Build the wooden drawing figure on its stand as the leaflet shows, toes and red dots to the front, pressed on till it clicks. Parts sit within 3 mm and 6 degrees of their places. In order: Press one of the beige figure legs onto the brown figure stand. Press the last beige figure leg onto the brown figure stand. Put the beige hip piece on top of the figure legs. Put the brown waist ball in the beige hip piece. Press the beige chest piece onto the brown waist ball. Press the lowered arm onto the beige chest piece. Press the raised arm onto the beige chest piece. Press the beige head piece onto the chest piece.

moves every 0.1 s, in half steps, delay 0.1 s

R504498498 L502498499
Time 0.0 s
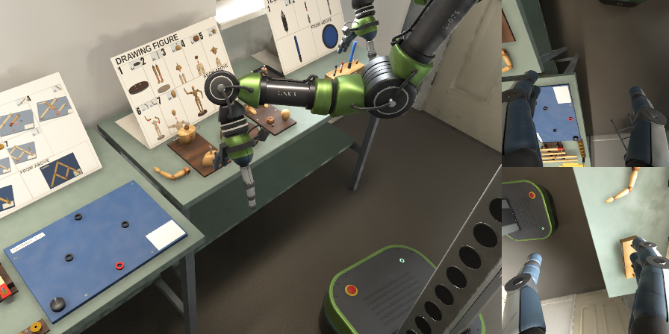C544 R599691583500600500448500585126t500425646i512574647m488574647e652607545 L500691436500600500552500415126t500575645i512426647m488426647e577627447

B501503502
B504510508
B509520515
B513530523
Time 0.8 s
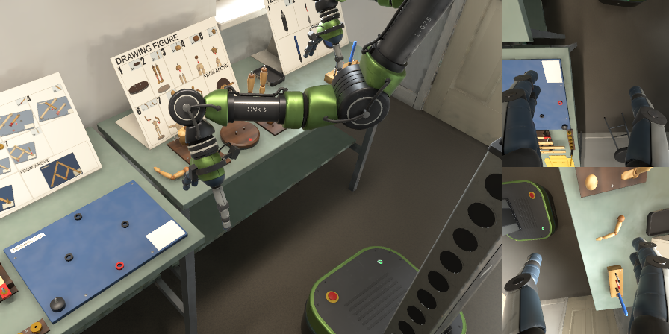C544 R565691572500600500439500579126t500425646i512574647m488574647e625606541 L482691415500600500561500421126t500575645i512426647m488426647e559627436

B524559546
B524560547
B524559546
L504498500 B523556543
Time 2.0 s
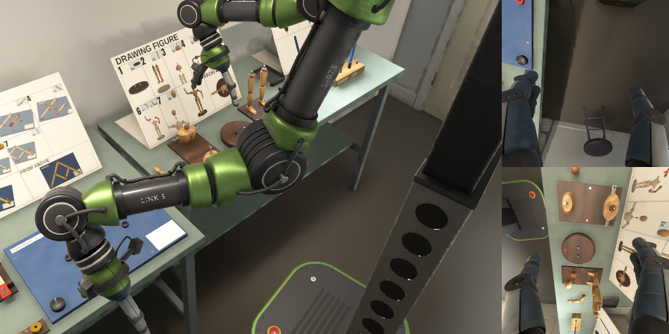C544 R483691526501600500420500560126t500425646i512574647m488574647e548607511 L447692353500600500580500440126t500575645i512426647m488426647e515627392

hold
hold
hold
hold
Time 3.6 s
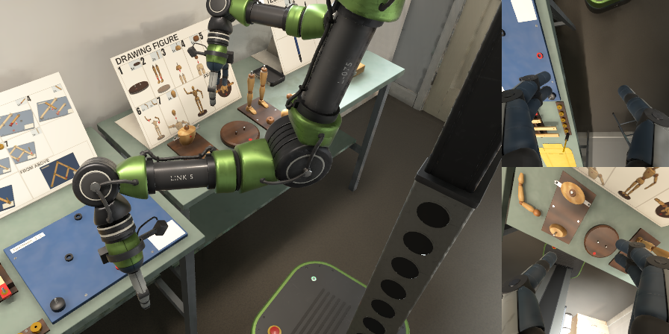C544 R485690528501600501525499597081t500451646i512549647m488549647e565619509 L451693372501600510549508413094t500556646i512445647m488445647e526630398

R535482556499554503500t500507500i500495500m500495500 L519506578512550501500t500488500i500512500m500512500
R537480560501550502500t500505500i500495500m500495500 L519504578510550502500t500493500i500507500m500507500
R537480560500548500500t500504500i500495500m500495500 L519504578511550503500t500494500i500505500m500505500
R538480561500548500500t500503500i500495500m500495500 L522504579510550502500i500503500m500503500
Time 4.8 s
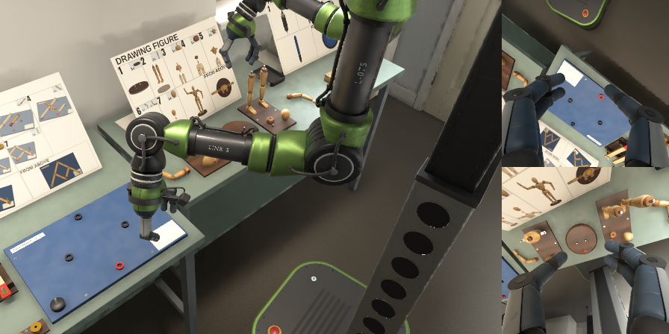C544 R500682555501600500587499549053t500465645i512535646m488535646e583626510 L460695408512597518473521406056t500537645i512463646m488463646e543632401

R536480558501548502500t500501500i500497500m500497500 L519506578506552504500i500499500m500499500
R536480558502548499500t500504500 L519506578505552502500
R537480560502548499500t500501500i500497500m500497500 L520506579505550502500
R535480561502546499500t500503500 L518504580505550502500
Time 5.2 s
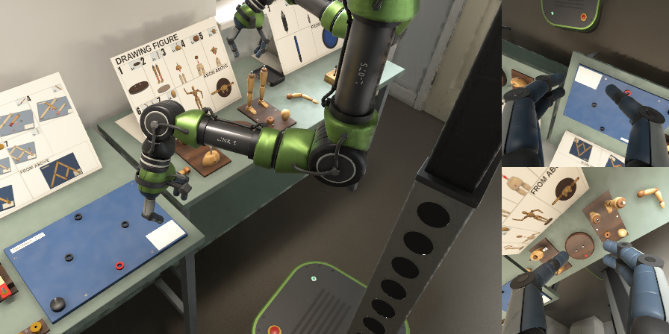C544 R507678565500600500598500521047t500468645i512533646m488533646e587627510 L463697422517597517444523420058t500538645i512463647m488463647e545632400

R534480557500544500500t500499500 L520504579505550502500
R525486541500532500500 L518504580506550504500
Rt500499500 L520506579505550504500
L520506579505550504500
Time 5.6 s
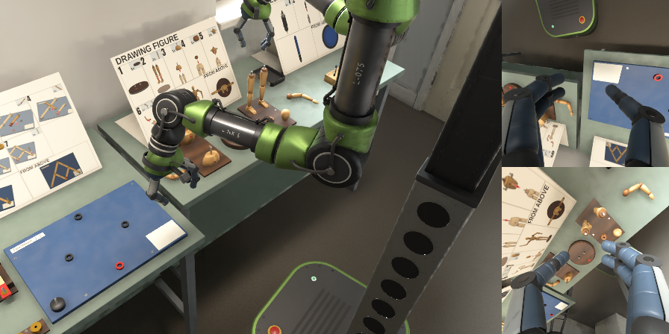C544 R511676574500600500600500499046t500468645i512531646m488531646e588627511 L466697435520597514424524439058t500538645i512463647m488463647e546632400

L520504579505552504500
L518504580505552504500
L519504582503550505500
L519506582503550505500
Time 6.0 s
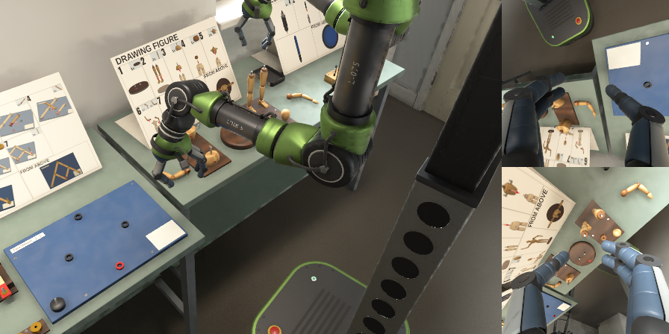C544 R512676574500600500600500498046t500468645i512531646m488531646e588627511 L469698448521597510410523464058t500538645i512463647m488463647e544632400

L521506581504550507500
L521506581504550507500
L521504581504550507500
L521504581504550507500
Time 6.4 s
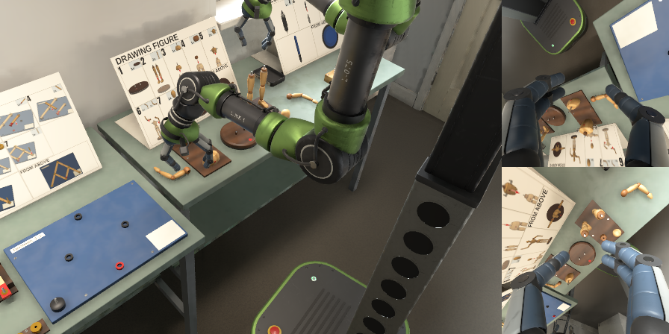C544 R512676575500600500600500498046t500468645i512531646m488531646e588627511 L472700461519598505403520490058t500538645i512463647m488463647e542632401

L522504583505550509500
L522504583505550509500
L520504584503550510500
L522506583503550510500
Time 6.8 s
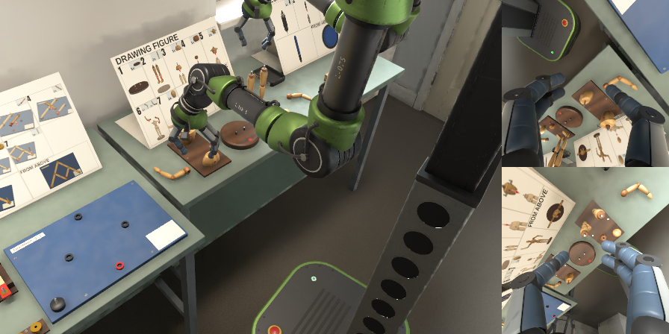C544 R512676574500600500600500498046t500468645i512531646m488531646e588627511 L475700474516599501403515517058t500538645i512463647m488463647e539632404

L522506583504550512500
L522506583505550511500
L522504583505550511500
L520504584505550511500
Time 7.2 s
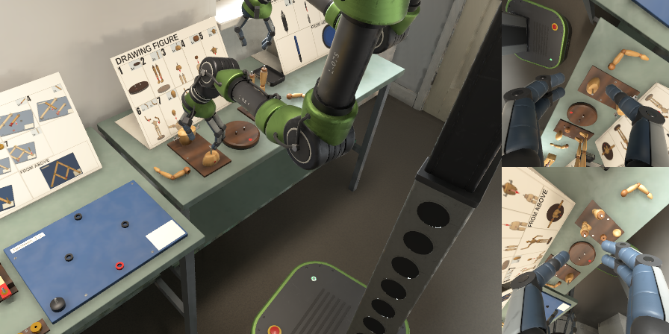C544 R512676575500600500600500498046t500468645i512531646m488531646e588627511 L478702488510600499411509544058t500538645i512463647m488463647e537631409

L522504583504548512500
L520504579505546513500
L520504571505540511500
L514502549504530507500
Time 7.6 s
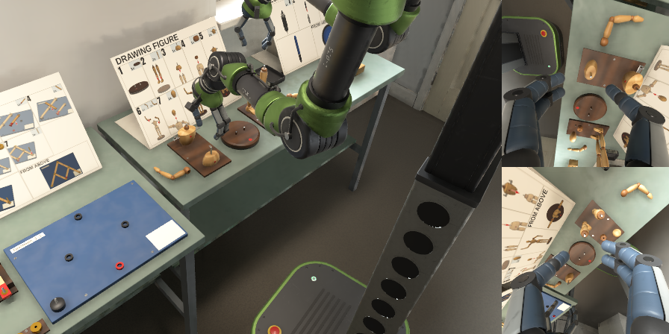C544 R512676575500600500600500498046t500468645i512531646m488531646e588627511 L481702499504600498423504564058t500538645i512463647m488463647e534630415

hold
hold
hold
hold
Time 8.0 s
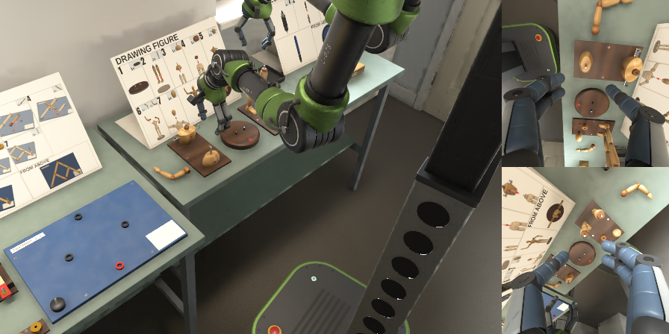C544 R512676575500600500600500498046t500468645i512531646m488531646e588627511 L482703506501600499432501573058t500538645i512463647m488463647e533630418

hold
hold
R501496497 L501498497
R503496496 L502498495
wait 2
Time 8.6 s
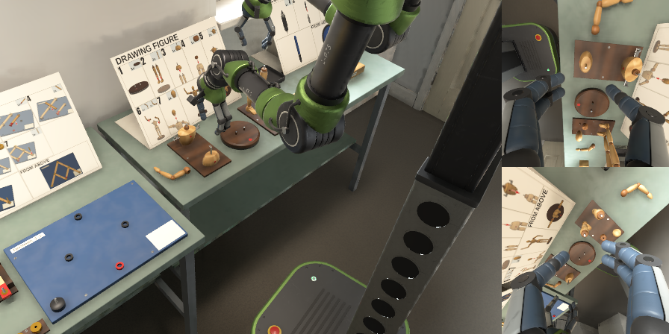C544 R512676574500600500600500498046t500468645i512531646m488531646e588627511 L482703506501600500432501573058t500538645i512463647m488463647e534630418

hold
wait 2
R501506497e498508501 L502508499e499508503
R501520497e498522501 L502522499e499522503
R501540497e498540501 L502540499e499540503
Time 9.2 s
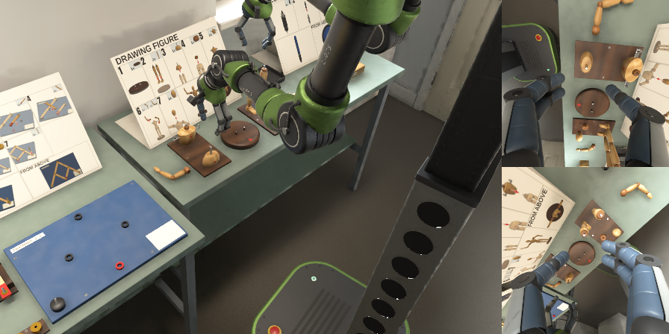C544 R512676574500600500600500498046t500468645i512531646m488531646e588627511 L482703505501600500432501573058t500538645i512463647m488463647e534630417

R501558497e498552501 L499556498e497552504
R499568498e498558501 L499566498e497556504
R499568498e498558501 L499568498e497558504
R501560497e498558501 L501562497e499558503
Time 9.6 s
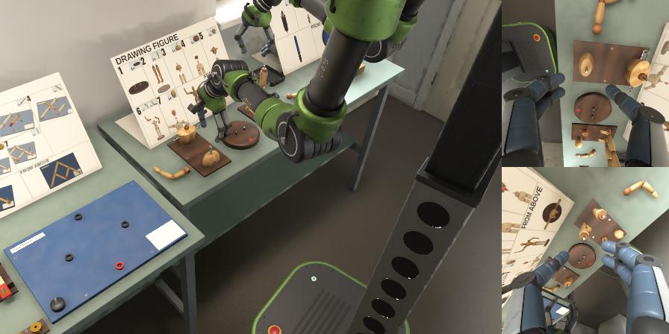C544 R512684574500600500600500498046t500468645i512531646m488531646e588634511 L482711505501600500432501573058t500538645i512463647m488463647e533637418

R502556499e498558501 L501558497e498558501
R502554499e498558501 L503556496e500558500
R502556499e498558501 L501556497e498558501
R501552497e498558501 L502554499e500558500
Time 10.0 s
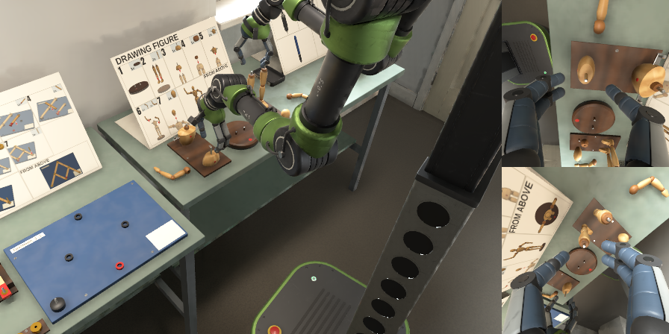C544 R512694574500600500600500498046t500468645i512531646m488531646e589644511 L482721505501600500432501573058t500538645i512463647m488463647e533646418

R501542497e498556501 L502542499e500558500
R501526497 L502526499
hold
hold
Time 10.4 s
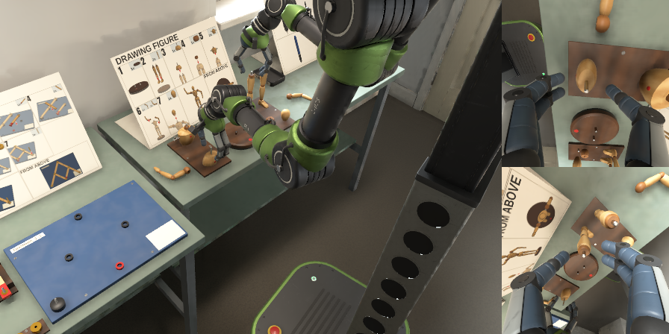C544 R512701574500600500600500498046t500468645i512531646m488531646e588653511 L482728505501600500432501573058t500538645i512463647m488463647e534655417

hold
R498514496500502500500
R495528498
R494540496
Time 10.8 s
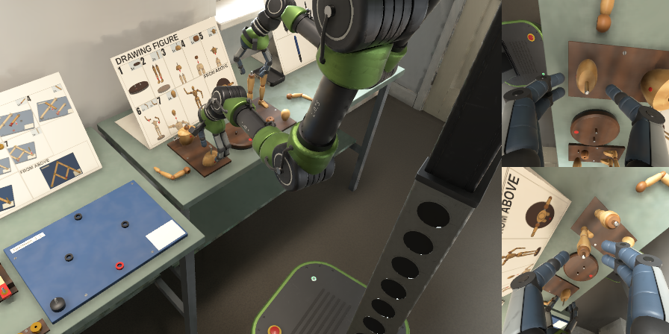C544 R512702574500600500600500497046t500468645i512531646m488531646e588653511 L482729505501600500432501573058t500538645i512463647m488463647e534656417

R495540498t500504500i500496500m500496500
R498532496t500505500i500495500m500495500
R501520497i500495500m500495500
R501510497t500505500i500495500m500495500
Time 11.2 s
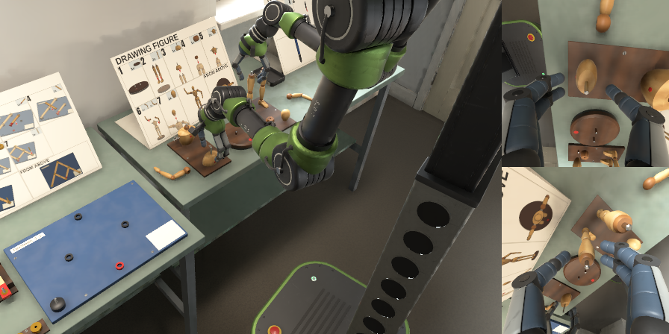C544 R511708574501600500600499497040t500471645i512528646m488528646e588653511 L482729505501600500432501573058t500538645i512463647m488463647e534656417

Rt500505500i500495500m500495500
Rt500505500i500495500m500495500
Rt500505500i500495500m500495500
Rt500505500i500495500m500495500
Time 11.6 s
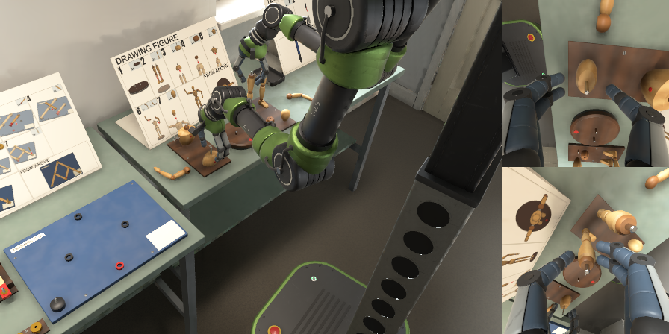C544 R511710574500600500600500497030t500476645i512523646m488523646e588653511 L482729505501600500432501573058t500538645i512463647m488463647e534656417

Rt500504500i500495500m500495500
Rt500505500i500495500m500495500
Rt500502500i500495500m500495500
Rt500501500i500499500m500499500
Rt500507497i500495498m500495498
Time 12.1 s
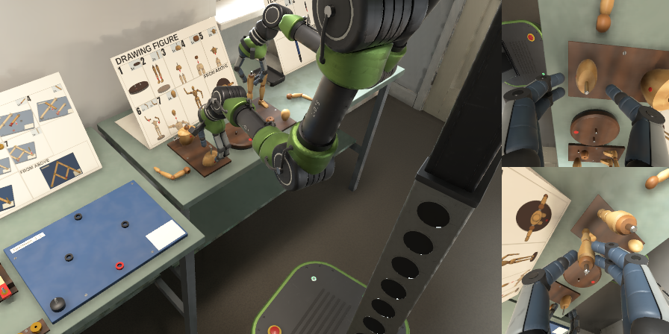C544 R511709574500600500600500497019t500481646i512517647m488517647e588653511 L482729505501600500432501573058t500538645i512463647m488463647e534656417

R501488497t500515494i500490496m500490496
R501470497t500519491i500487494m500486494
R498452483t500517493i500487495
R490444458i500487495m500486495
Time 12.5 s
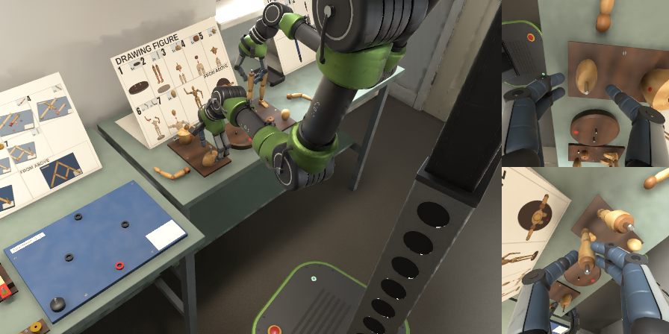C544 R511707574500600500600500497016t500483644i512516646m488517646e588653511 L482729505501600500432501573058t500538645i512463647m488463647e534656417

R481450427
R473462399
R470474383
R466480376501502497500
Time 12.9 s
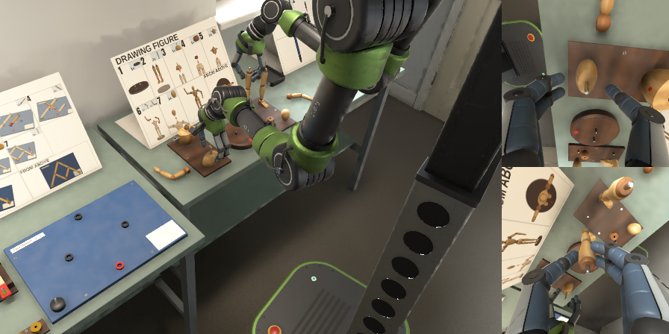C544 R508700563500600500600500497015t500483644i512516646m488517646e590654507 L482729505501600500432501573058t500538645i512463647m488463647e534656417

R466484376
R466488376
R473500395
R481520422
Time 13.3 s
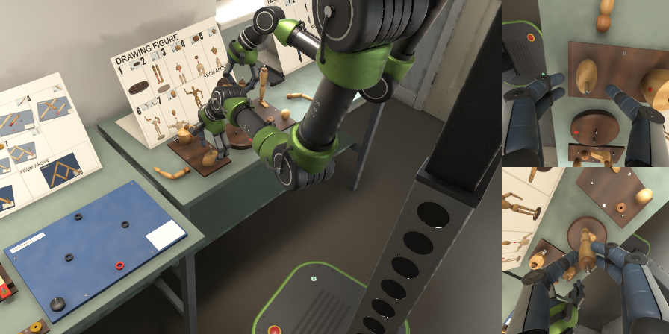C544 R503698546502600501600499496015t500483644i512516646m488517646e592656500 L482729505501600500432501573058t500538645i512463647m488463647e534656417

R490530454
hold
hold
hold
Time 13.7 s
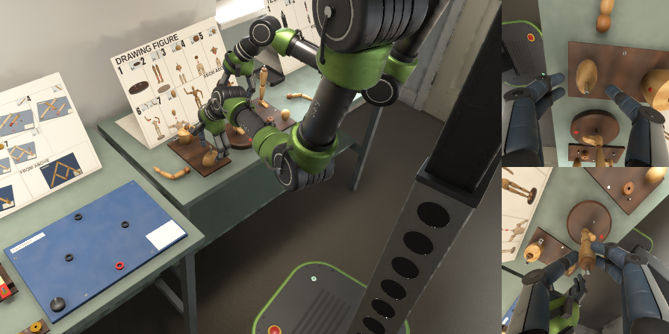C544 R500701536502600500600498496015t500483644i512516646m488517646e594656497 L482729505501600500432501573058t500538645i512463647m488463647e534656417

hold
hold
R501504497497502499500
R501510497497504499500
R501514497497504499500
